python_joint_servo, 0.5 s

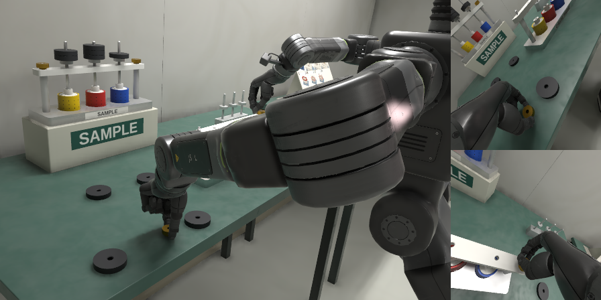R joints 93 38 -91 118 53 -91 94, 472 -123 996, 1 1 -100, 97 -25 1, 0, tips 28 48 118, 24 55 124, 6 60 124, -10 42 56, -22 42 51. L joints 92 99 -117 121 81 -31 -8, 330 392 866, 0 0 -100, -87 49 0, 12, tips 15 -28 124, 15 -65 125, 7 -45 63, -10 -43 56, -22 -42 51. Torso joints 312. Base. Camera -119 847 1272, 55 -76 -35, -79 -61 9
right.servo_j([1.617, 0.670, -1.596, 2.057, 0.925, -1.588, 1.644])
right.gripper.move(0.000)
right.move_thumb(0.028, 0.048, 0.118)
right.move_index(0.024, 0.055, 0.124)
right.move_middle(0.006, 0.060, 0.124)
right.move_ring(-0.010, 0.042, 0.056)
right.move_little(-0.022, 0.042, 0.051)
left.servo_j([1.609, 1.736, -2.039, 2.111, 1.413, -0.543, -0.147])
left.gripper.move(0.012)
left.move_thumb(0.015, -0.028, 0.124)
left.move_index(0.015, -0.065, 0.125)
left.move_middle(0.007, -0.045, 0.063)
left.move_ring(-0.010, -0.043, 0.056)
left.move_little(-0.022, -0.042, 0.051)
torso.move(0.312)
base.move(0.000, 0.000, 0.000)

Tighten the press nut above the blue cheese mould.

right.servo_j([1.628, 0.664, -1.587, 2.061, 0.946, -1.612, 1.644])
right.gripper.move(0.015)
right.move_thumb(0.020, 0.027, 0.123)
right.move_index(0.024, 0.067, 0.125)
right.move_middle(0.006, 0.069, 0.125)
right.move_ring(-0.010, 0.040, 0.062)
right.move_little(-0.021, 0.040, 0.056)
left.servo_j([1.608, 1.738, -2.040, 2.111, 1.414, -0.541, -0.150])
left.gripper.move(0.000)
left.move_thumb(0.016, -0.040, 0.121)
left.move_index(0.017, -0.052, 0.122)
left.move_ring(-0.011, -0.043, 0.055)
left.move_little(-0.021, -0.041, 0.051)
base.move(0.000, 0.000, -0.001)
